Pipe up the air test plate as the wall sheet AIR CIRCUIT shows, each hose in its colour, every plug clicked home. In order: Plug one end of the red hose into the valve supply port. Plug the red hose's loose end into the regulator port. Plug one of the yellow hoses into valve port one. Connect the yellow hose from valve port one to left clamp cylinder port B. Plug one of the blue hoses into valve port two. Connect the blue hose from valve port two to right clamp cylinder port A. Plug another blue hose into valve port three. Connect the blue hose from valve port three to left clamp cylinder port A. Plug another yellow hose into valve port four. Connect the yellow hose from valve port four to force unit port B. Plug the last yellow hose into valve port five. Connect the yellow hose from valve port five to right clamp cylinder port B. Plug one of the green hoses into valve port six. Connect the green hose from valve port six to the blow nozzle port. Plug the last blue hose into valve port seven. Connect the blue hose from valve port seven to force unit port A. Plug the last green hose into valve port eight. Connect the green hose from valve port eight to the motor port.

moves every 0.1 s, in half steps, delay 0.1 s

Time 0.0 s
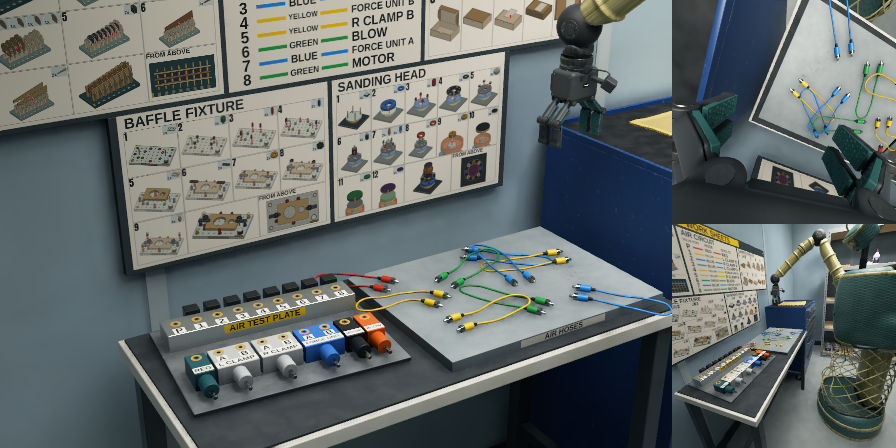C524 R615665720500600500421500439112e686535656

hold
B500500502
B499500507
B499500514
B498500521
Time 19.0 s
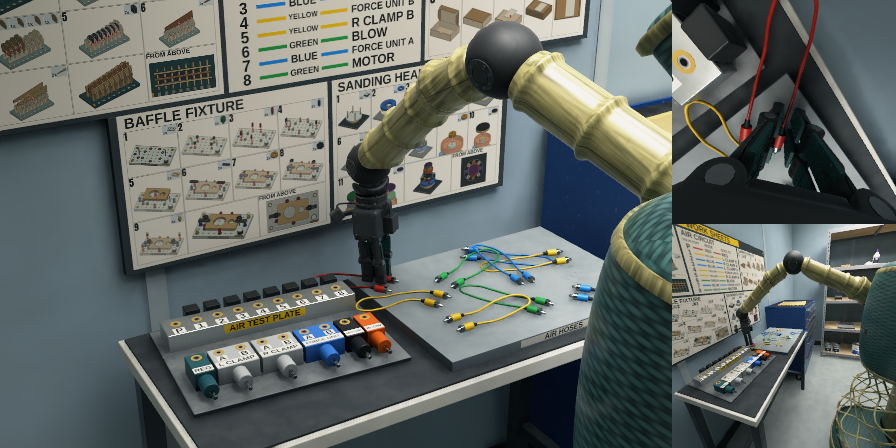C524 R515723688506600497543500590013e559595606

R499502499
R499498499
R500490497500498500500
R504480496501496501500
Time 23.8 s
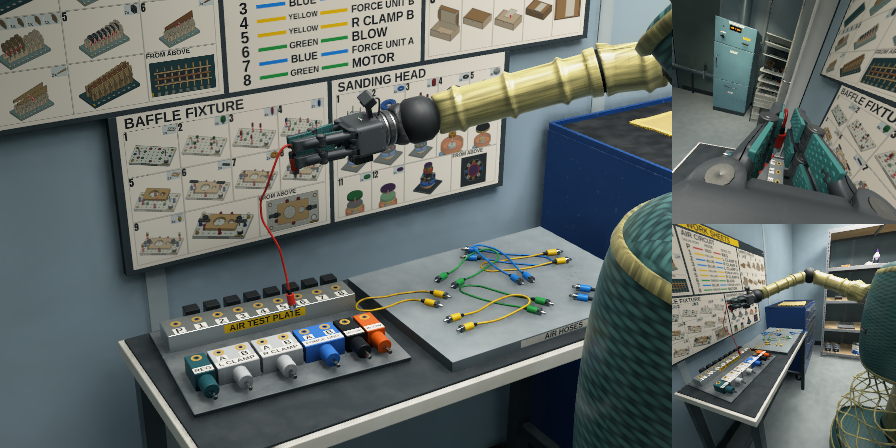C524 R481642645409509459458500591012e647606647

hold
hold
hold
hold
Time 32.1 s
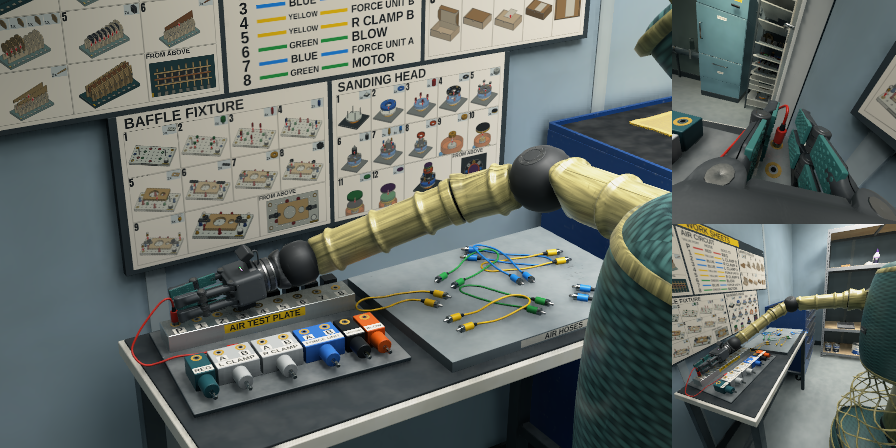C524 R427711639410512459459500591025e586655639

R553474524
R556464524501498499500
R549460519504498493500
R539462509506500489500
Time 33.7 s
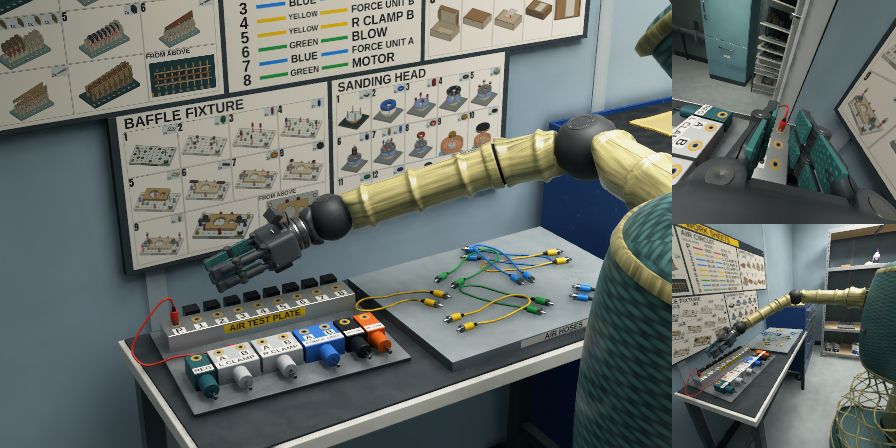C524 R442699643413528460459500591025e605645647

hold
R500498494503500492500e514530506
R499498484509502480500e510520504
R500498480513502471500
R500494477515500469500
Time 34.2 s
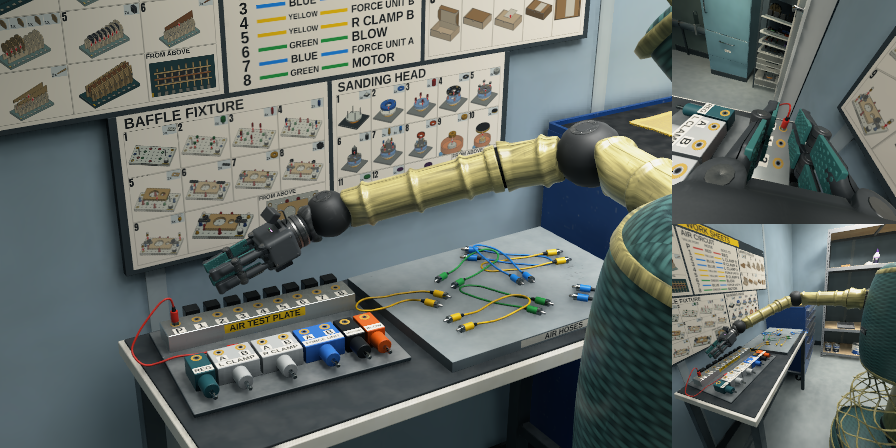C524 R443699642416538462459500591025e605643647

R499496476515500469500
R502498482513502468500
R503500483515502466500
R503500480515500466500
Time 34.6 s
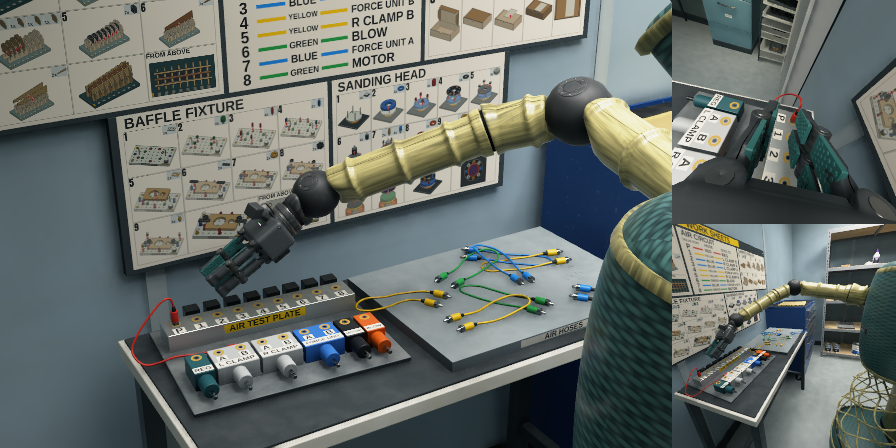C524 R443699637427560468460500592025e594618639

R500502480515500466500
R502506482515500466500e433426436
R502510482515500466500e433438434
R502512482513502468500
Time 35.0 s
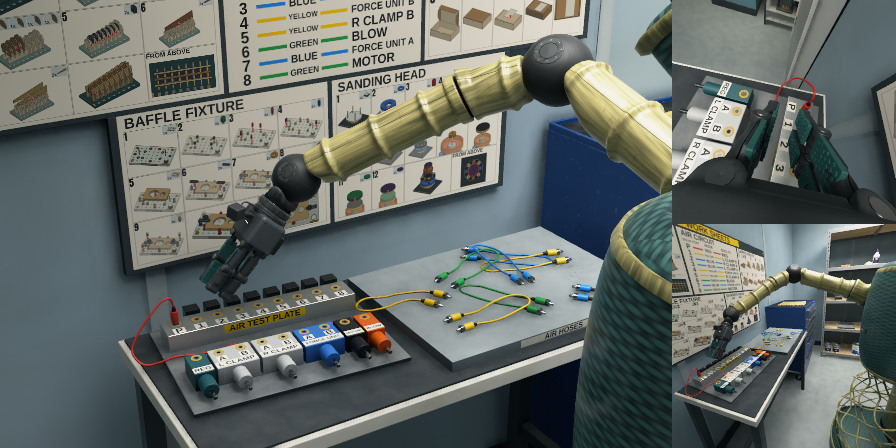C524 R444700633443579475460500592025e581602626

R499510482513502468500
R499512482513500468500
R502514482515500466500
R502514482515500466500
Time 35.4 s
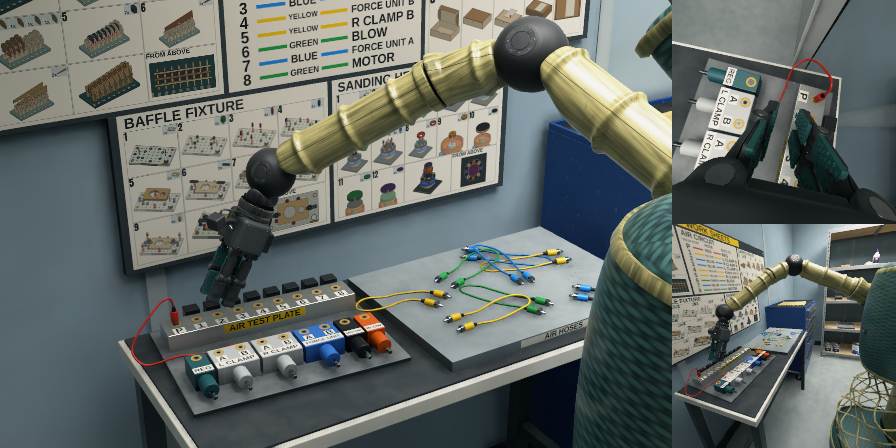C524 R444703630463592484461501592025e566594611

R500512480515500469500
R500514480513502471500e443504444
R502520482512504472500e451518458
R502526484509504475500e457522461
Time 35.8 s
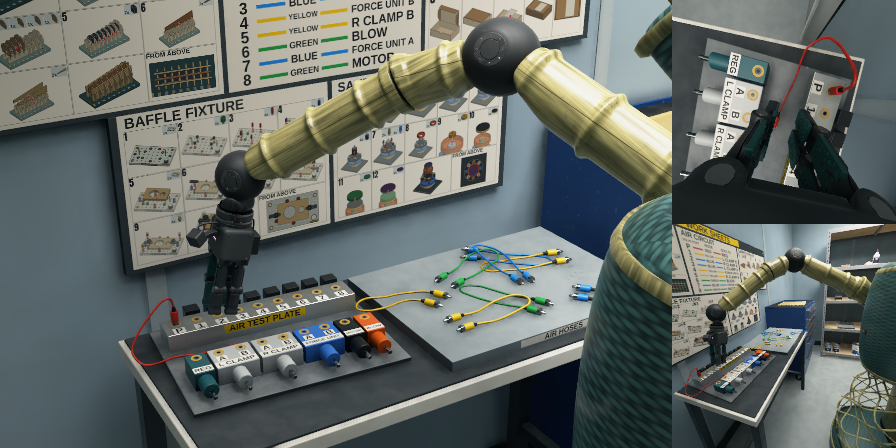C524 R444705626485599494463500593025e554594599

R500528486506504483500
R497526489504502490500
R502524493502502493500
R500520497
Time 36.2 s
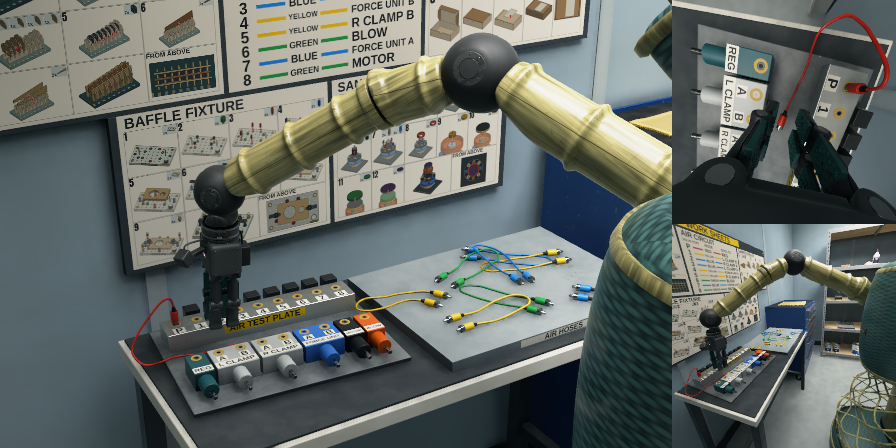C524 R444711624496600499465500594025e548598594

R500510500
R500502500
hold
hold
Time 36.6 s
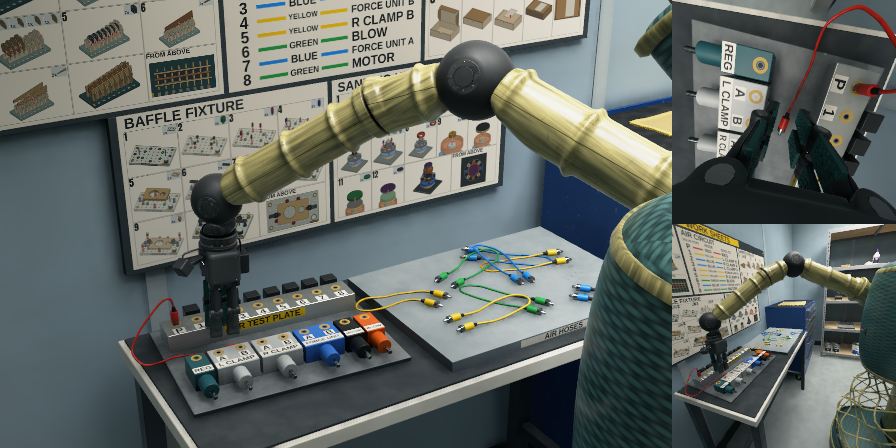C524 R444713624497600499466500594025e548599594

R499502499501500499500
R497504500503502494500
R493508501503506492500
R491518503503508489500
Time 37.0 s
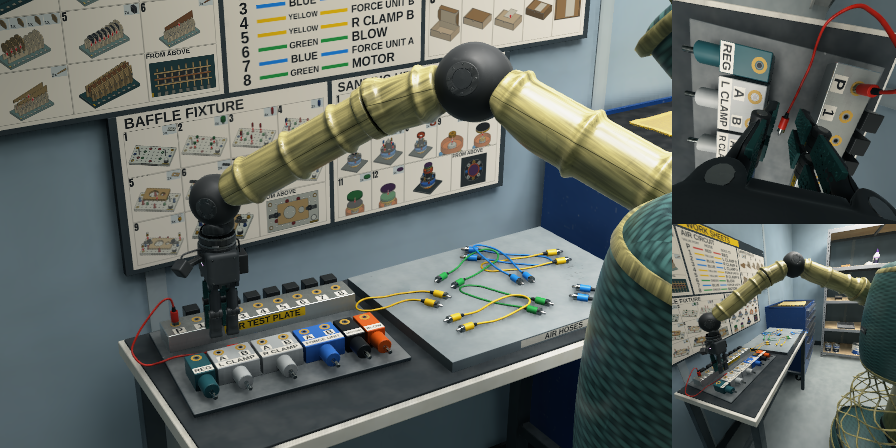C524 R444714624500600500467500594025e545601592

R491528503504508487500
R494536503503506492500
R499540501
R504536501
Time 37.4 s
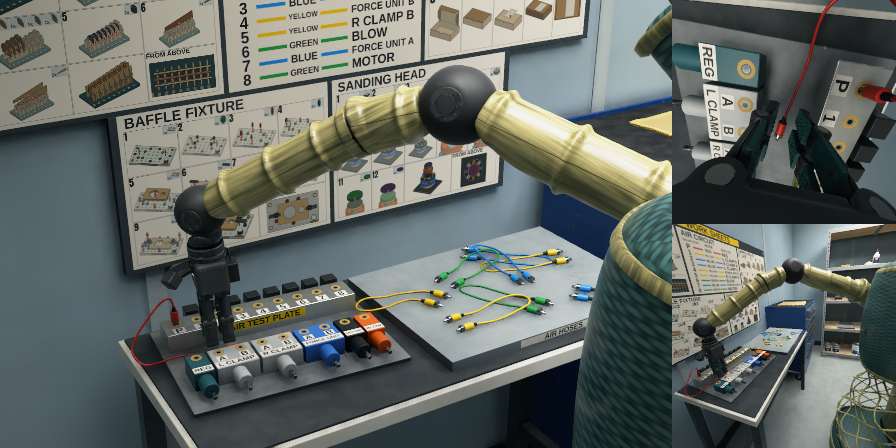C524 R442720625507600501472501596025e540610590

R503530500
R501520499
R500510500
R501506499
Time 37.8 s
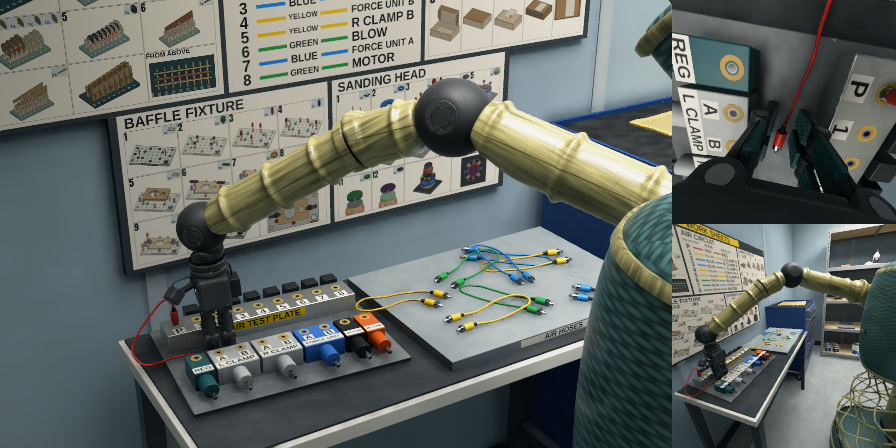C524 R443725625506600502472500596025e540612590

R500506500501500499500
hold
R500506500499500499490
R500506500499500499490
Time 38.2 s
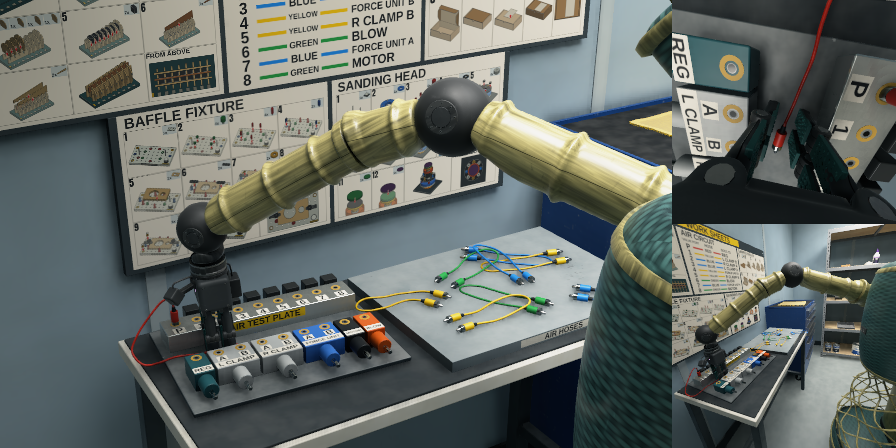C524 R443725625506600502472500596024e540612590

R501506499501500499490
R501506496501500499486
R501506496499500499500
hold
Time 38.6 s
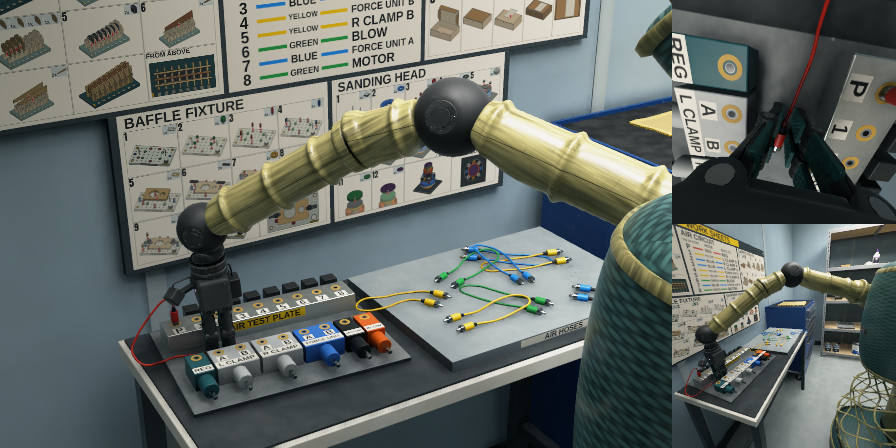C524 R443726625506600503472499596013e540612590

hold
hold
R501500499
R501492499e504498507
R501480499499500501500
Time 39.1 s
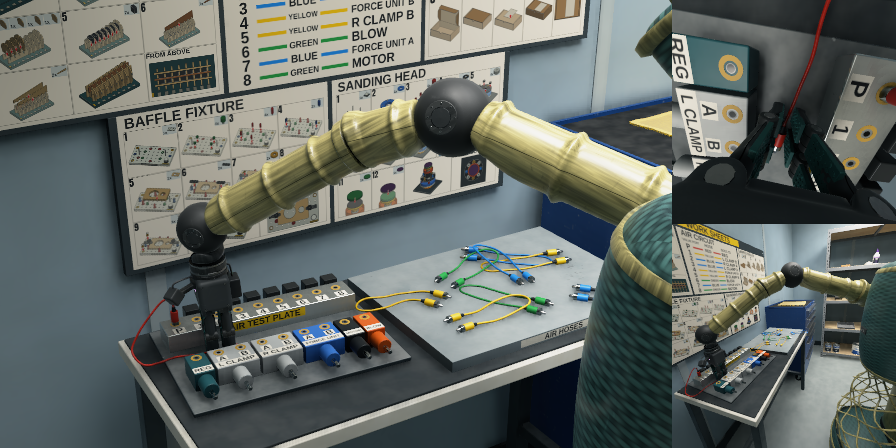C524 R443725625507600502472500596012e540611591

R499468499499500504500
R500462497498502510500
R500462494497502514500
R499460493494504520500
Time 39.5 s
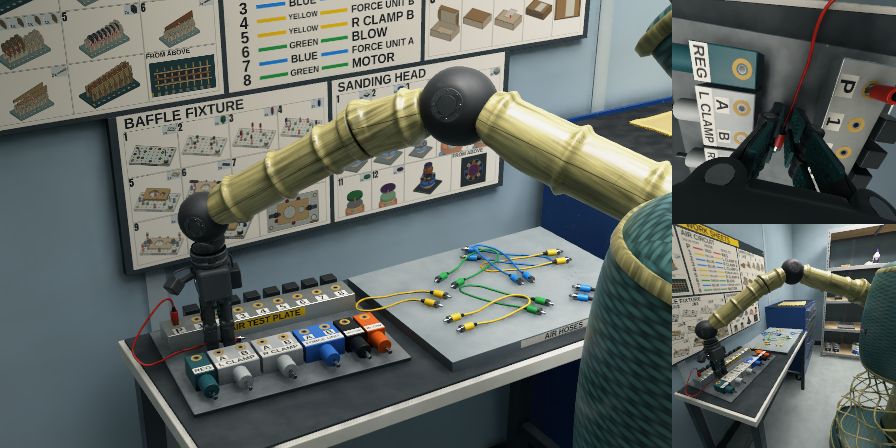C524 R443719624501600501473499596012e544604592

R499462490491504525500
R499468490491504531500
R497472486491506534500
R499476484491506537500e563464548
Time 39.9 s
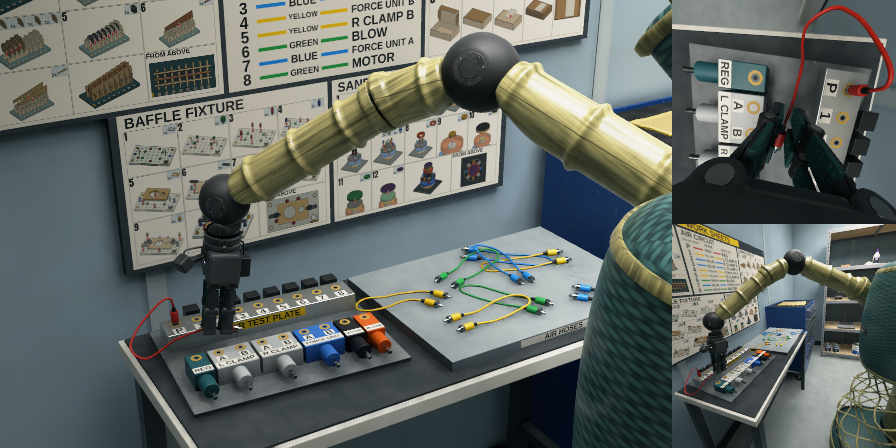C524 R443712622482598496475499597012e554593598

R499476484491506539500
R500480483489506538500
R499482482491506537500
R500488477492510535500
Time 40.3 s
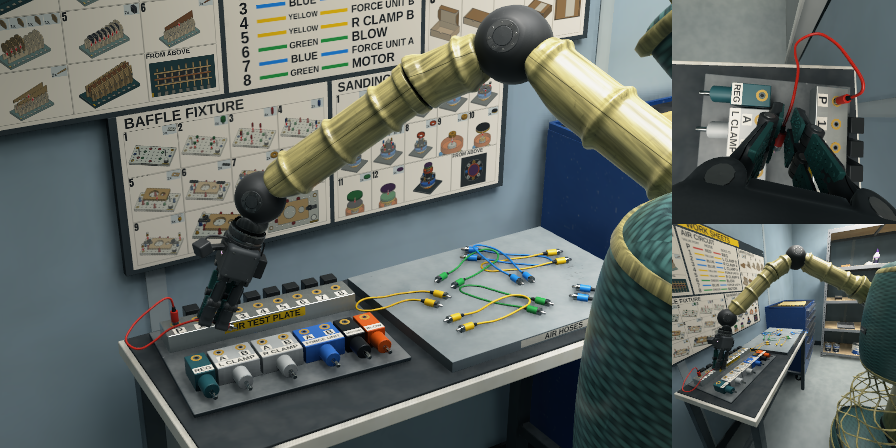C524 R442707618455589491480500598012e567588608

R502490476495512535500
R502490476497516531500
R502492476497520528500
R503492475498522527500
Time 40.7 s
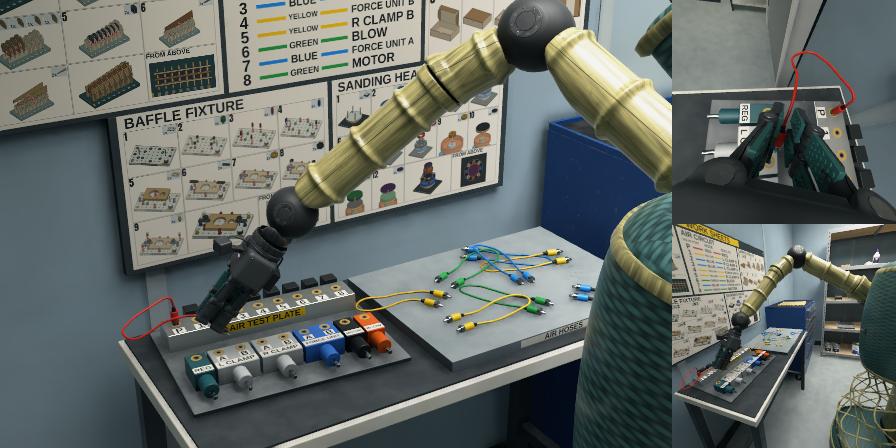C524 R442704614434575494491500600012e573585611

R505492473500526525500e492478477
R503494475502530526500
R503494477504530524500
R505494476505530523500e477490470
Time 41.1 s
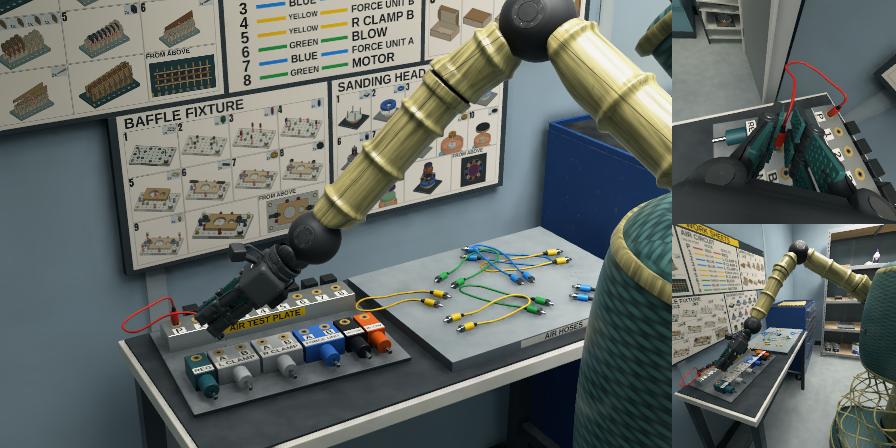C524 R443703608421561509511500599012e570580605

R505492476505530523500e475498474
R505494476507530521500e467502468
R502494476508530523500
R502496476509530521500e465524484
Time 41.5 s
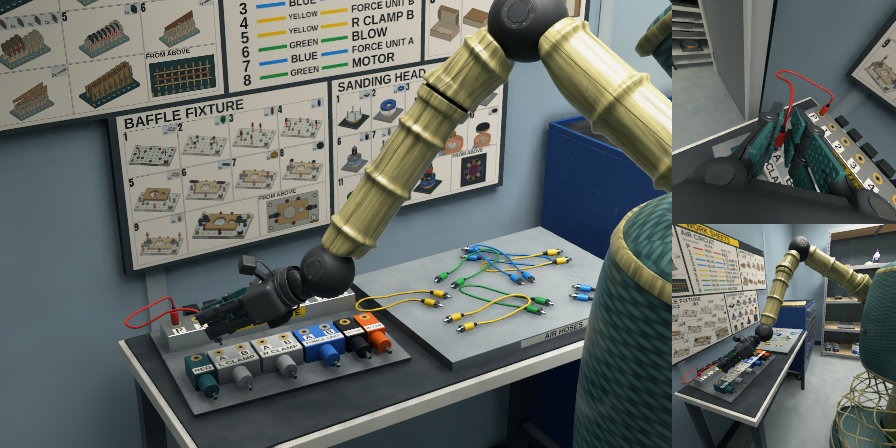C524 R444701603416546529533499594012e564580599

R500500477509530521500e463536491
R499504479512530521500e458546491
R496506476514530520500e459564503
R495510477514530520500e457574505
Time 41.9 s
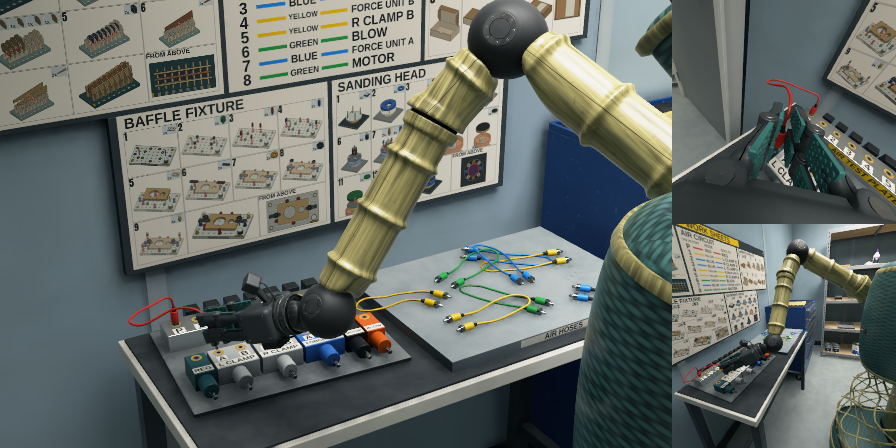C524 R445701599419530551553499585012e556590598

R495512483514530520500e459586509
R492512489515528519500e460580502
R490512496515524516500e465574501
R486506505512518513500e474562502
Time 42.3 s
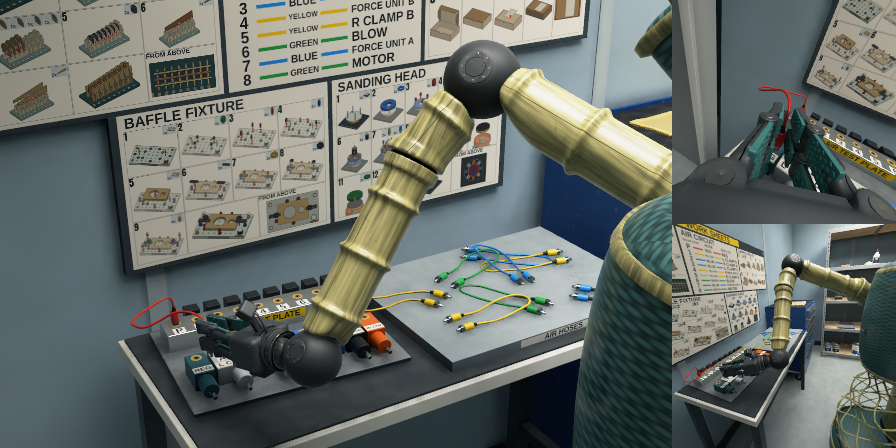C524 R444704596429514569570499571012e548606599

R486504517508514509500e486552508
R484502524506510506500
R484500527504506504500
R484500527
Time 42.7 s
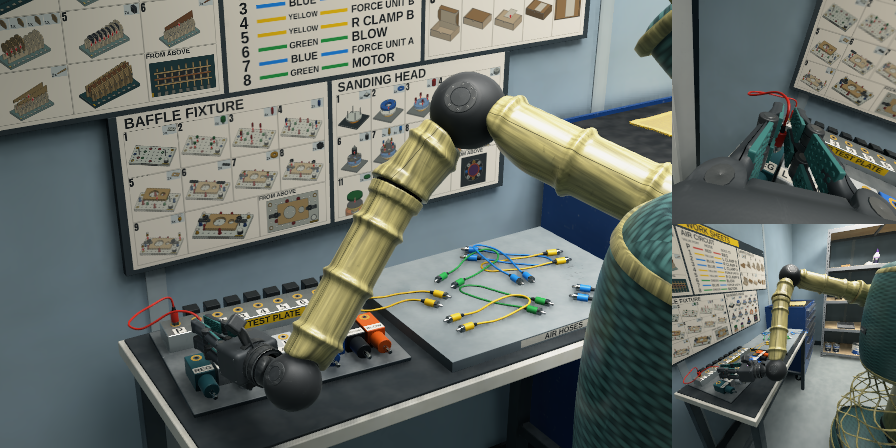C524 R441704600436506577577500564012e546614600

R485502522
R488502517
R494500508
R497498503
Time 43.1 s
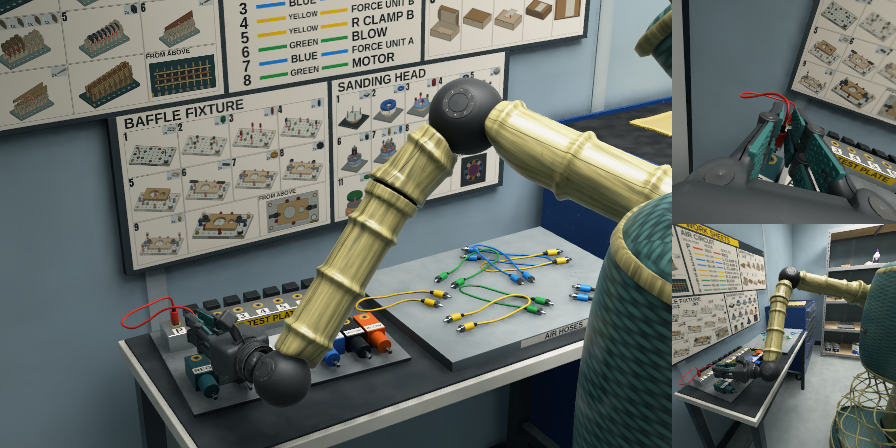C524 R438705604437505577577500564012e546615601

hold
hold
hold
R497512503
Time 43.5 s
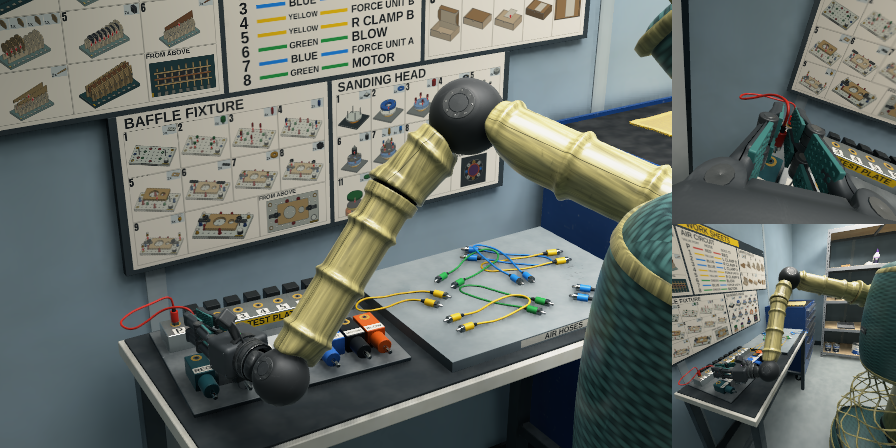C524 R438705604436505577577500564012e546615601

R493522504
R494522503
R499516501
R501512499
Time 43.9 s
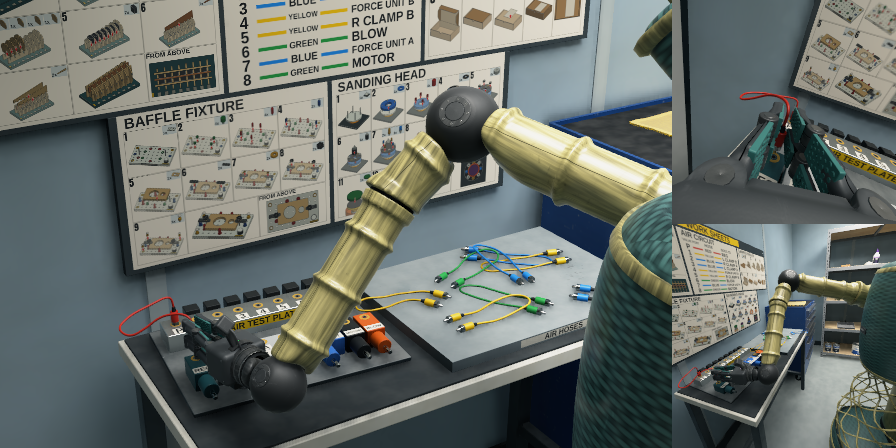C524 R437709605436505577577500564012e545619601

R501512499
R500512500
R500514500
R500516500
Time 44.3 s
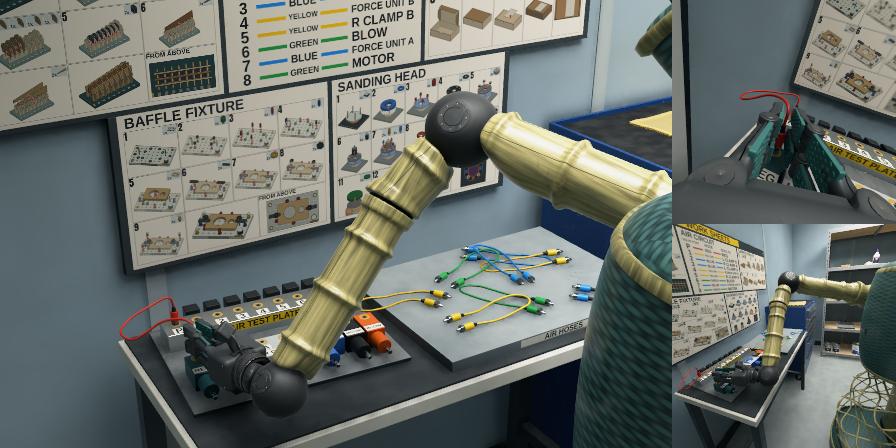C524 R437711605436505577577500564012e544621601

R500520500
R500522500e493508493
R500526500e494508494
Re497510500
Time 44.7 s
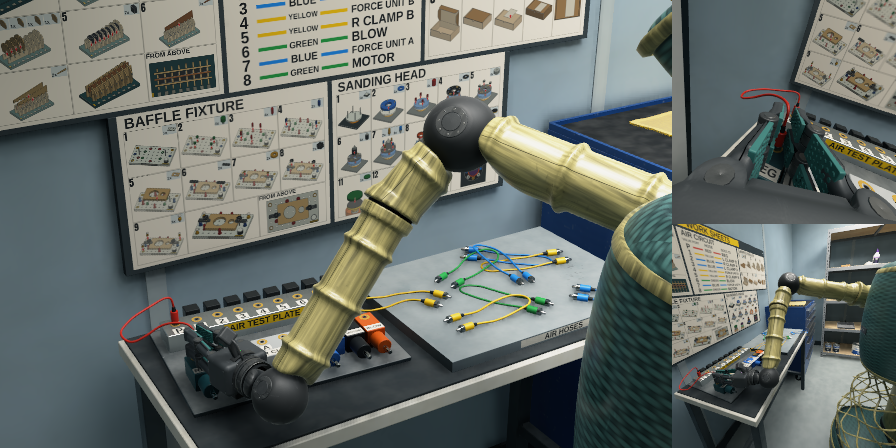C524 R437713605436503577577500564013e543622600

hold
R500508500
R500500500
R500498500
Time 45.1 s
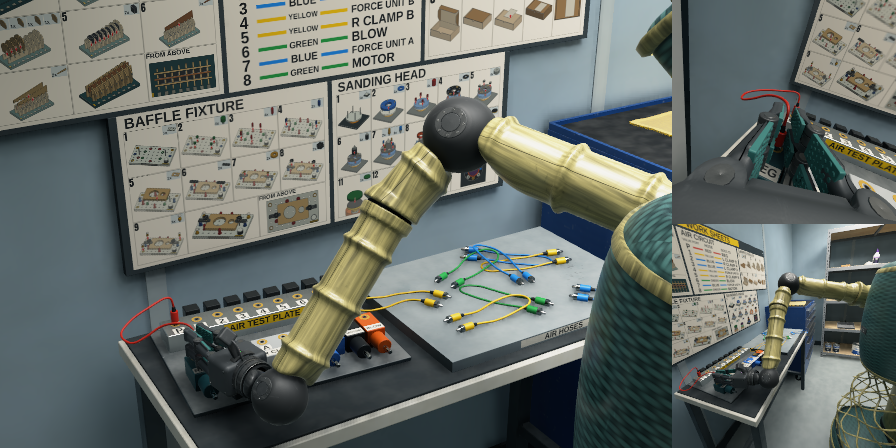C524 R437712605436504577577500564012e544621600

R500496500
hold
hold
R501498499
R501502499500500500512
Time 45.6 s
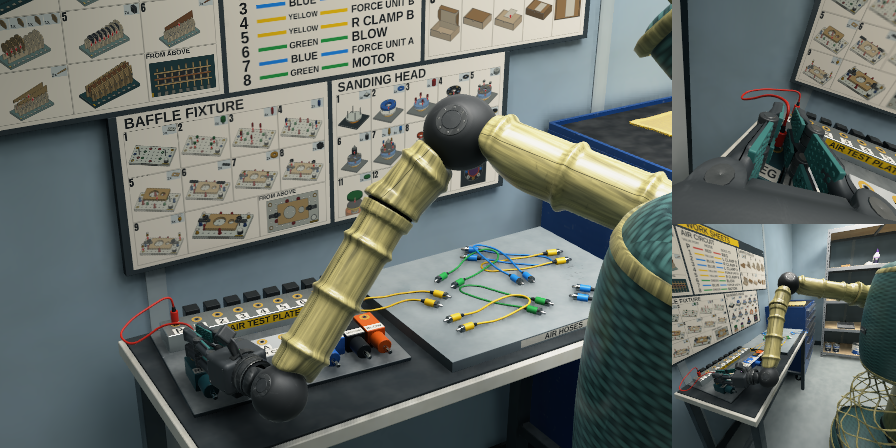C524 R437712605436505577577500564012e544621601

hold
hold
hold
hold
R503498494
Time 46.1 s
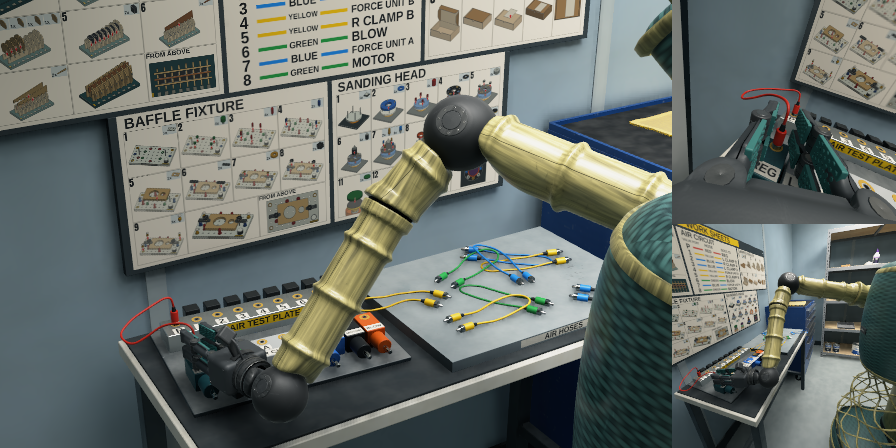C524 R437713605436505577577500564025e544621601

R507496490
R513488485
R519476479
R526464478499498499500
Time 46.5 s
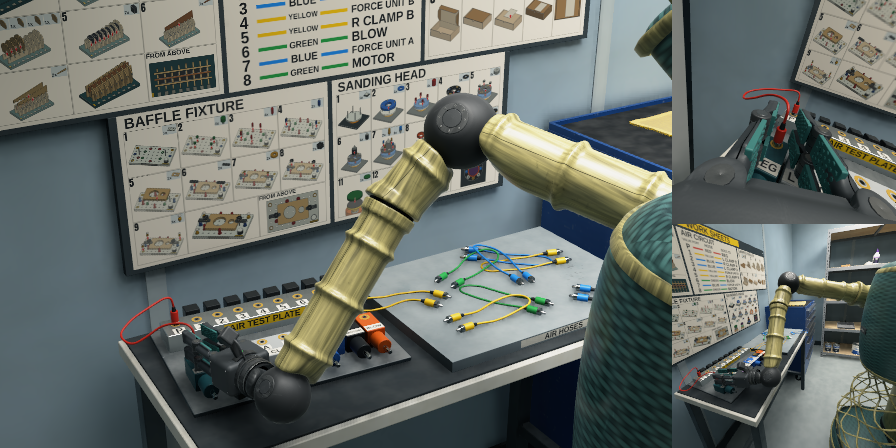C524 R439711602436506577577500564025e545619601

R531456481497496497500e523448506
R538448494496492496500e539434518
R544446508492488491500e559426532
R549452528488482487500e583420548
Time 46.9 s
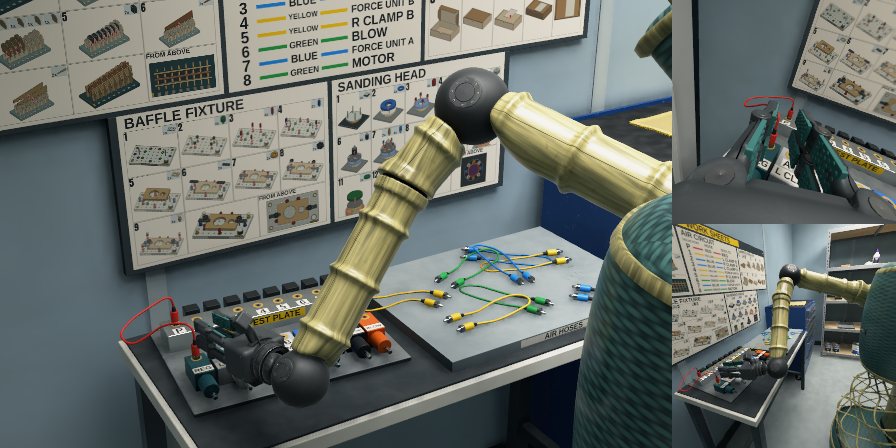C524 R446701599433510574574499567025e553605605

R556458541486476486500e599422557
R560462548485474484500e615424559
R561466549485474481500e622428555
R561470549485472478500e626434548
